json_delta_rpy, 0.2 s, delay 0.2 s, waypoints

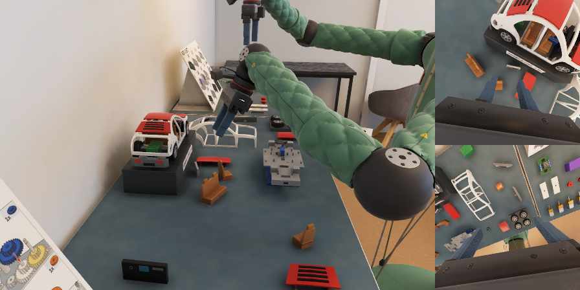R 739 -35 1188, 0 0 -100, 0 -100 0, 110. L 715 402 994, 40 23 -89, 48 -87 0, 42. Camera 418 1312 1336, 29 -88 -38, -95 -32 1

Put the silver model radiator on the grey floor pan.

{"right": {"position": {"x": 0.3, "y": 0.0, "z": 0.0}, "rotation": {"roll": 0.1, "pitch": 0.0, "yaw": 0.0}}, "left": {"position": {"x": 11.7, "y": 5.6, "z": 1.7}, "rotation": {"roll": 0.6, "pitch": -1.8, "yaw": 1.0}}}
